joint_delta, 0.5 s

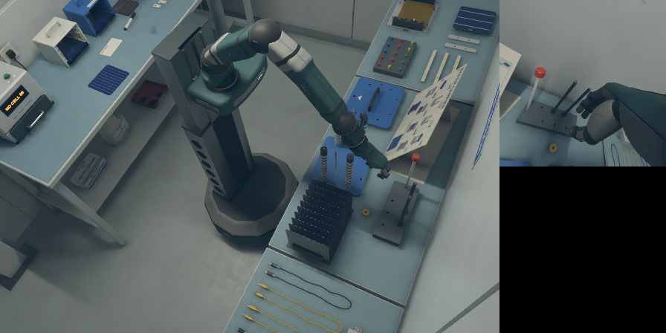R joints 3 43 93 6 10, 712 -12 284, 3 10 -99, 98 -19 1, 26, tips 15 27 124, 23 68 125, 6 68 125. Torso joints 814. Base. Camera 945 -739 1564, -41 34 -85, 80 57 -16

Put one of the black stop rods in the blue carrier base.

R524674155658607499t499499500i500500500m500500500 B500500500
